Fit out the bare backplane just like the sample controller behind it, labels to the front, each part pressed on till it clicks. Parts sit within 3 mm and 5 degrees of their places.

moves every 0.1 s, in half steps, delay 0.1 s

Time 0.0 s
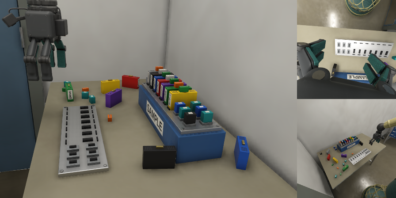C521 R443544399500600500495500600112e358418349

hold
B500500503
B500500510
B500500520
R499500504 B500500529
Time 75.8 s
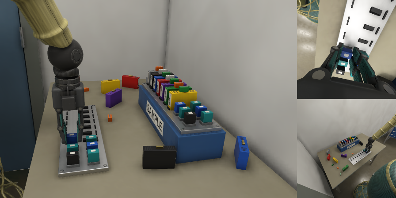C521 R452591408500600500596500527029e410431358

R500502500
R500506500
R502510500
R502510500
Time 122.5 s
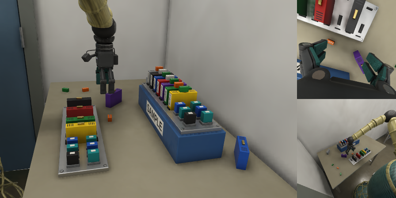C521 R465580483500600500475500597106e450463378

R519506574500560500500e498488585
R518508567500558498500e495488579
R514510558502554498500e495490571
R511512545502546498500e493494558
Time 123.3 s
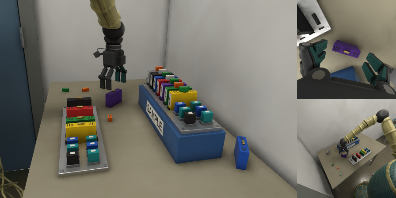C521 R470585505500600500544501590106e448459408

R500500500500502498500
hold
R498500500
R498504500
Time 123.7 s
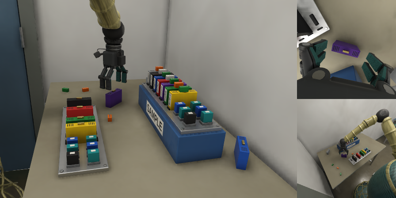C521 R470585505500600500546500589106e447459409

R500516498
R500530498e513516505
R500538498
R500538498
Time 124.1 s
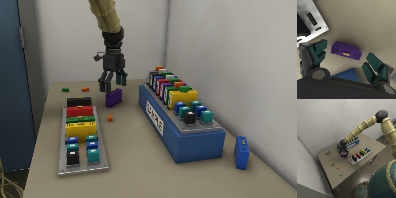C521 R470589505500600500546500589106e449460409

R498528500
R498516502
R500508500
R500502500
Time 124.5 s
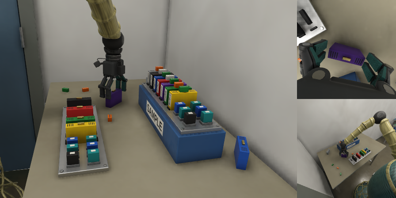C521 R470595505500600500546500589106e450463412

hold
R500498502500500500460
R500500502500500500460
R500500500500500500460
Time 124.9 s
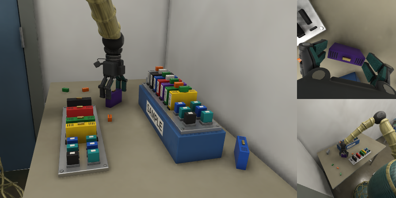C521 R470595505500600500546500589103e450463412

R500500500500500500460
R500502500500500500490
R500500500500500500490
R500498500500500500490
R500486500
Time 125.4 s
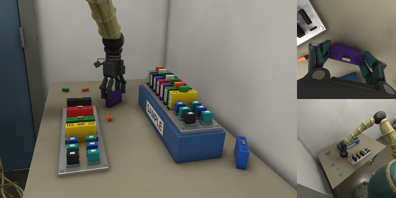C521 R470595505500600500546500589089e450463412

R500472500e497494485
R500462500e494490482
R500462500
R500474500
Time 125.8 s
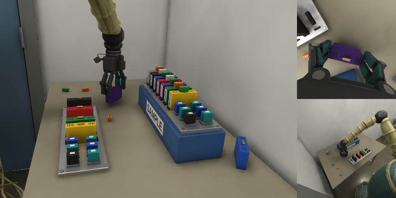C521 R470589505500600500546500589089e449461410

hold
hold
hold
R499488496500492500500
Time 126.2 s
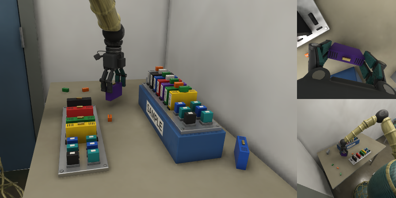C521 R470587504500600500546500589089e448460409

R498474491500480500500
R493464478500464500500e502498455
R484462462500452500500e504500435
R479466446500444502500e503502423
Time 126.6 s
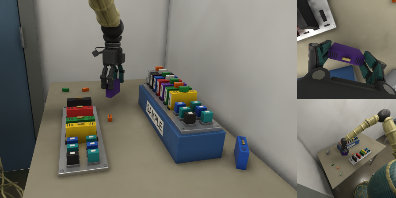C521 R469581501500600500527500596089e448459403

R479470438500438502500e502506416
R479476436500436500500e500510414
R479480436500436500500e498512416
R477482436498436500500e498516418
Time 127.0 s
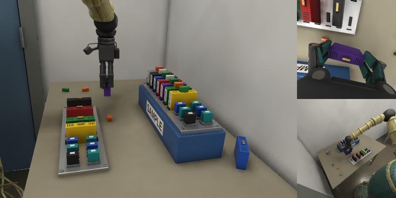C521 R465576489500600501486499599089e449460385

R478484434498436500500e496520417
R478486432498438502500e492520416
R476488431498438502500e490522416
R474488431500436502500e485524417
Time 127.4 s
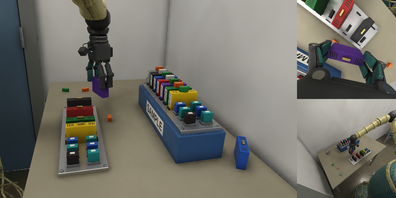C521 R460572473500600500437500577089e448464366

R474490433500436500500e484526417
R474492431498436500500e483528418
R478496434498436500500e482530422
R479498436500438502500e479534426
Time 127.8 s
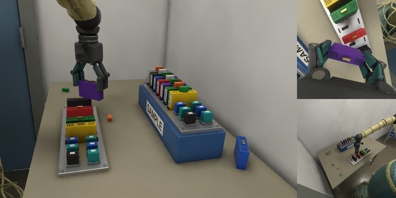C521 R455570457501600500408500538089e444469347

R481500438498438502500e479536428
R484514443498440500500
R486532452498444500500
R491548467500456502500
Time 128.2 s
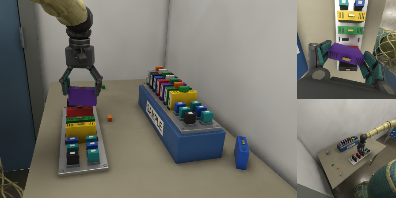C521 R451572444501600500400501493089e440477331

R496556483500470502500e513538487
R498556491500484500500e515532495
R499548496e514522503
R498532500e509514504
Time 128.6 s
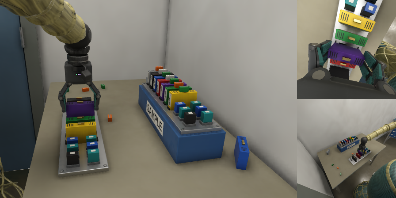C521 R450584440500600500404500473089e442485327

R498518502
R500508500
R500500500
R500498502
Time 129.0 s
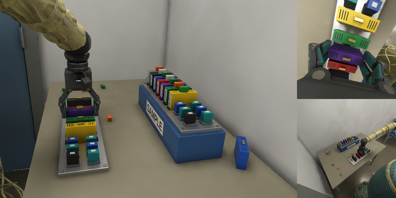C521 R450588440500600500404500473089e443487328

hold
hold
hold
R498504500
R498508502
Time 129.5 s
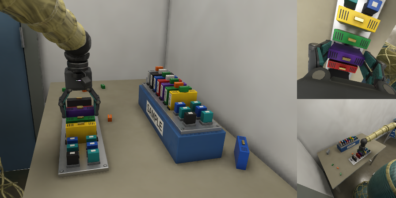C521 R450588440500600500404500473089e443487328

R498510502
R498510502500498500500
R498510500
R500512500500500500500
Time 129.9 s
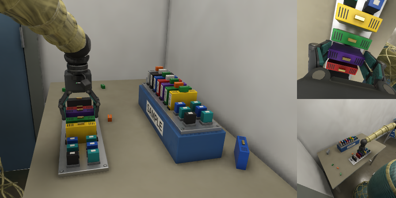C521 R450590440500600500404500473089e444488329

R500516502
R500514502
hold
hold
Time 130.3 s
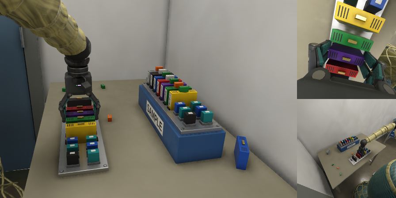C521 R450592440500600500404500473089e444488329

R498508502
R498502502500500500514
R498502502500500500510
hold
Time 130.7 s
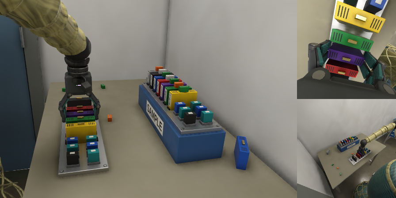C521 R450592440500600500404500473095e444488329

hold
R500496500
R500482500e495498493
R500464500500502500500e488490489
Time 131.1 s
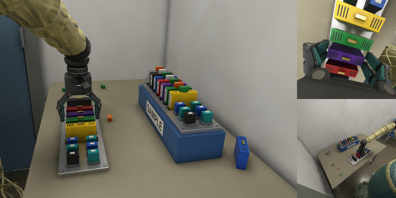C521 R450592440500600500404500473100e444488329

R509446498500510500500e481480486
R520432494500518500500e475476482
R541430489500528500500e475480484
R561440485498536500500e479482485
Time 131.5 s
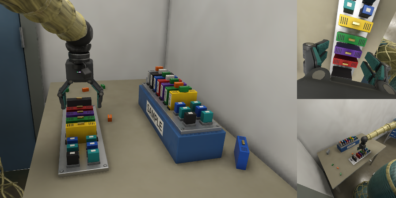C521 R453579439500600501402500482100e440484326

R574452481500538500500e484488490
R578458478500538500506e488490491
R581466477498538500500e493494494
R582472479498538500500
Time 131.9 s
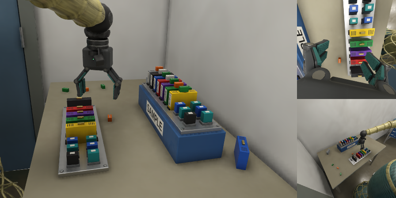C521 R469568435500600500401500511102e436482323

R587478478500538500500
R587482476500538498500
R588486472498540498500e508500510
R592490473498540498500e513504513
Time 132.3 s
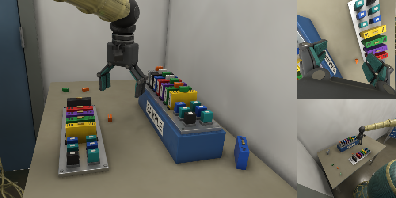C521 R488564430500600501408499540106e436480324

R591494475498538500500e515502518
R591494477498538500500e516500522
R591496477500538498500e519502525
R591498475500538498500e521500527
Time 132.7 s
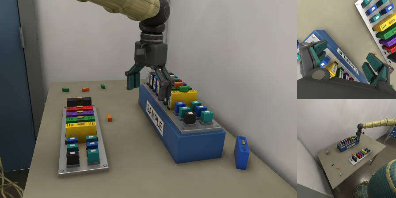C521 R508562424499600500424499565106e440481328

R593498477498538498500e524502532
R593500477498538498500e525506534
R591502477498538498500e527508537
R591500475498538498500e526508539
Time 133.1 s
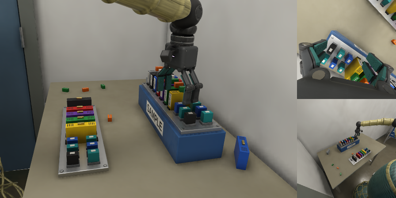C521 R529562419499600500446499584106e445482334

R589502477498538498500e528510541
R589506479498538498500
R587512478498538498500
R584520480498538498500
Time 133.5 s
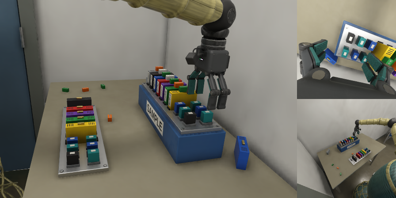C521 R548563414499600500473500596106e451485344

R583530477500538498500e537536547
R581540477500538498500e537544547
R574554479498538498500e536548549
R567562486498536498500e534552549
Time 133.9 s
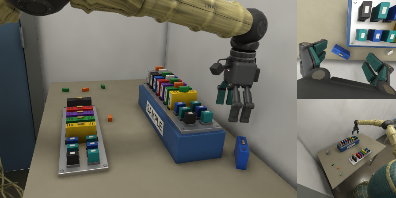C521 R566570408499600501502499600106e459492355

R549562492498528498500e527550537
R530556494498520498500
R513542497498514498500
R503526503
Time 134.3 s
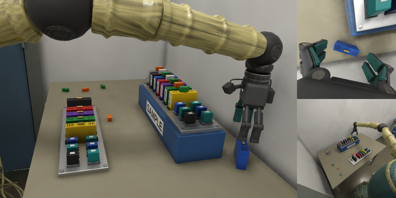C521 R576582406499600500522500598106e465502364

R499512504498502498500
hold
hold
hold
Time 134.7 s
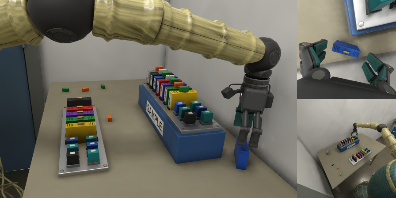C521 R576585406500600500524500597106e466504365

R500516502
R500530500
R500540500
R500538500
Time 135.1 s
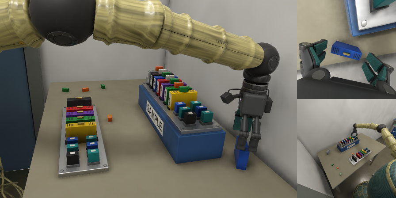C521 R576588406500600500523501597106e466505365

R500530500
R500518500
hold
R500500502
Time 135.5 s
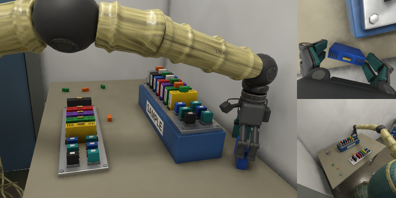C521 R576595406500600500523500597106e467508365

R499498504500500500460
R499498504500500500460
R500498500500500500460
R500498500500500500460
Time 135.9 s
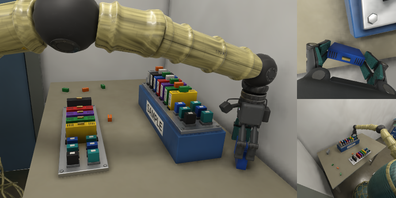C521 R576595407500600500523500597089e467508365

R500498500500500500490
R500486502500500500490
R500470502500500500490
R500460502e493488494
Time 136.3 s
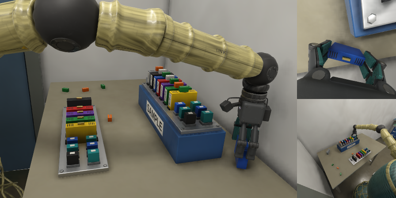C521 R576593406500600500523500597089e467508366

R498460502
R498476500
hold
R500498502
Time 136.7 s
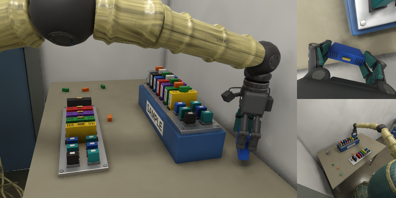C521 R576587406500600500523500597089e466505365

hold
hold
R498498500
R500490502
R498474502500498498500
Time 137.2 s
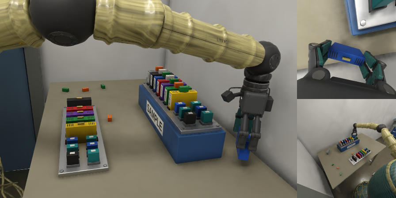C521 R576587406500600500523500597089e466505365

R491450504500492498500
R482428506500486500500
R471414512500482502500e480456481
R457408519500476502500e473450472
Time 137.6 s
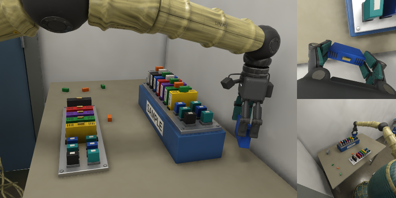C521 R574575407501600500516500599089e464499363

R443412524500470500500
R432420528500468500500
R423434532502466502500
R417446535502464502500e465462455
